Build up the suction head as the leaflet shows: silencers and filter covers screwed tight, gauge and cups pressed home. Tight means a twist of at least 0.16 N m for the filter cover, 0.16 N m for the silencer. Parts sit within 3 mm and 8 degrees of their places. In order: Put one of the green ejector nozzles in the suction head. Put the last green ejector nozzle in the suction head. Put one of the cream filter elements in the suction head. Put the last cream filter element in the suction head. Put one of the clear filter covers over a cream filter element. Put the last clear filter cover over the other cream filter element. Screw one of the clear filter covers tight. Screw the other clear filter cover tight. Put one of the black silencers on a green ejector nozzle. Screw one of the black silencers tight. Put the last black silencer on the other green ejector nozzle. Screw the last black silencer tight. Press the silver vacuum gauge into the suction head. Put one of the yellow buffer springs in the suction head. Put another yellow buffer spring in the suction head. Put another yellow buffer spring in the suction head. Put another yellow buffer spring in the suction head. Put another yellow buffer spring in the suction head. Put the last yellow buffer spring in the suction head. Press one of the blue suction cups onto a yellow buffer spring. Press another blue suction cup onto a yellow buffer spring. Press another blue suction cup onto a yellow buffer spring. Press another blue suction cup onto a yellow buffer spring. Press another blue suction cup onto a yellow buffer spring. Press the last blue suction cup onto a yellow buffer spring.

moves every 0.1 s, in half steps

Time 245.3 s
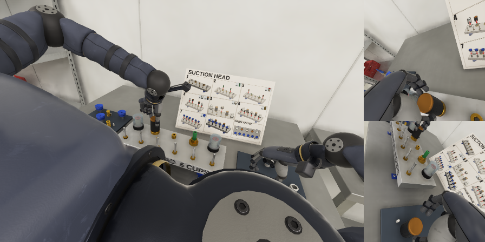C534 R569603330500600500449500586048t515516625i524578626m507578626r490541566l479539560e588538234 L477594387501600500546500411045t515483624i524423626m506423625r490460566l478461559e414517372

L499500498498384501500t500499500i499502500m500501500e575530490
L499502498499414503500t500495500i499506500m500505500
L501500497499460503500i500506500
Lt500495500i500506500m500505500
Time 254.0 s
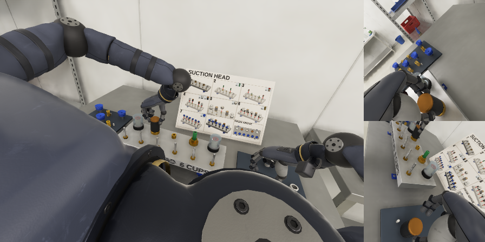C534 R569603330500600500449500586048t515516625i524578626m507578626r490541566l479539560e588538234 L478595387500600500587500451030t515477624i524432625m506432625r490460563l479460557e425522370

L498500501500576500500t502479495i498511497m499510497r500500497l501499498
L498500501500606500500t501480495m500510497l500500498e435462506
L498500501500614500500r500500497l500500498
L496500501500614500500l500500498
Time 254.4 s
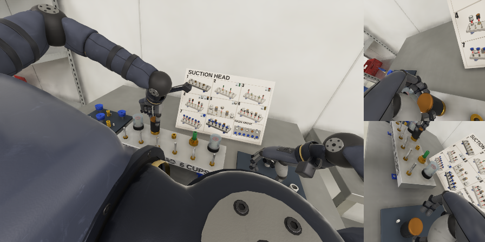C534 R569603330500600500449500586048t515516625i524578626m507578626r490541566l479539560e588538234 L478595387500600500528500404030t516477624i523432625m506433625r490460560l479460554e413516371

L496500501500616500500r500499497l500499498e399482501
L498500501500616500500
L497500499499616498500t498479494r500499498l500499498e394498492
L496500499499604498500
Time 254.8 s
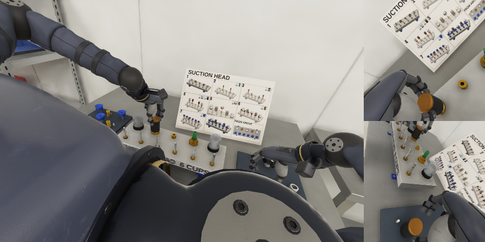C534 R569603330500600500449500586048t515516625i524578626m507578626r490541566l479539560e588539234 L478595387500600500446500416029t517477624i524432625m506433625r490459557l478459552e392514371

L496500499500586500500e442496489
L496500499498576501500t497480495i499512497r499499499l500499499e468478487
L496500499497570499500
L496500501499560498500
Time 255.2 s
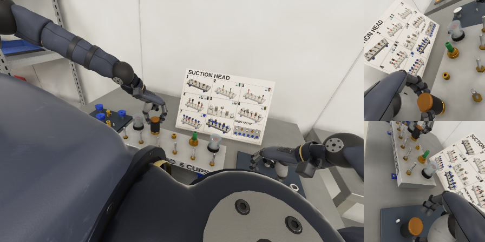C534 R569603330500600500449500586048t515516625i524578626m507578626r490541566l479539560e588538234 L478595387499600500410500457029t515476624i524431625m506431625r490458556l478458551e384511369

L497500503499552498500
L497500503500552500500e478552509
L497500503500554500500
L497500503498560501500
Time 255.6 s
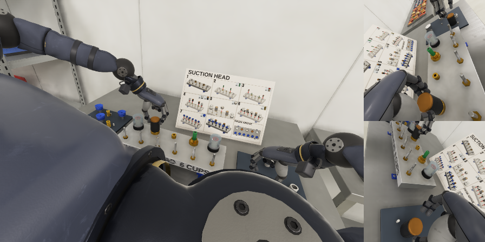C534 R569603330500600500449500586048t515516625i524578626m507578626r490541566l479539560e588538234 L478595387500600501400500496029t515476624i525431625m506431625r490458556l478458551e380520370

L497500503498568501500
L499500503498572501500t500482495m500511496r500499500
L497500503498586501500e549550516
L497500503498604501500
